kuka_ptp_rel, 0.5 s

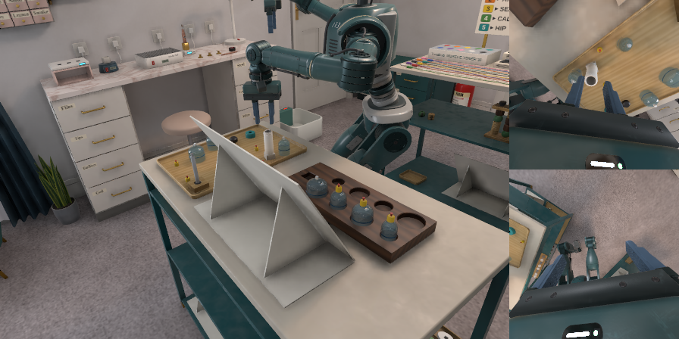R joints 113 51 -77 105 -66 115 -120, 389 -235 337, 0 0 -100, 0 -100 0, 110. L joints 90 86 -84 119 -87 96 -61, 353 392 150, -1 1 -100, 100 -7 -1, 35. Torso joints 329. Base. Camera 185 1397 558, 18 -85 -50, -98 -16 -9

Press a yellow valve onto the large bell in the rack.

R: PTP_REL {A1 -0.02, A2 0.03, A3 -0.02, A4 0.16, A5 0.00, A6 -0.07, A7 0.10}
L: PTP_REL {A1 -3.69, A2 -13.96, A3 -7.11, A4 -4.53, A5 -5.74, A6 -8.88, A7 8.56}
